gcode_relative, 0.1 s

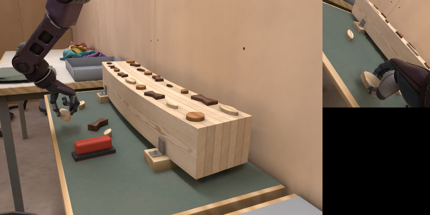R 180 -301 819, 0 0 -100, 92 -38 0, 25, tips 13 20 104, 20 58 105, 5 57 105, -8 34 50, -17 33 46. Base. Camera -438 -1009 1126, 83 47 -31, 50 -87 1

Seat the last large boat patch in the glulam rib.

G91 G1 X0.7 Y-0.4 Z2.0 A0.0 B0.0 C0.0 S10.9
M100 (thumb) -1.0 -5.2 2.0
M100 (index) 0.3 3.0 1.0
M100 (middle) -0.2 2.2 1.2
M100 (little) -0.1 -0.1 -1.7
